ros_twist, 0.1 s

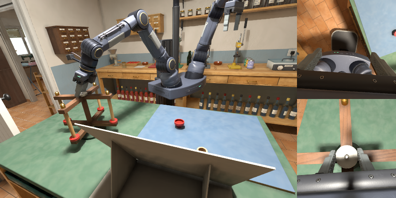R 59 -780 236, -34 -37 -87, -74 68 0, 47. L 378 -8 469, 0 0 -100, 0 -100 0, 110. Base. Camera 766 -880 459, -74 53 -42, 61 79 -7

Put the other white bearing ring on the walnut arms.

right_twist: {linear: {x: 0.000, y: 0.000, z: 0.000}, angular: {x: 0.00, y: 0.00, z: 0.00}}
right_gripper: {position: 0.063}
left_twist: {linear: {x: 0.000, y: 0.000, z: 0.000}, angular: {x: 0.00, y: 0.00, z: 0.00}}
left_gripper: {position: 0.110}
cmd_vel: {linear: {x: 0.000, y: 0.000}, angular: {z: 0.00}}
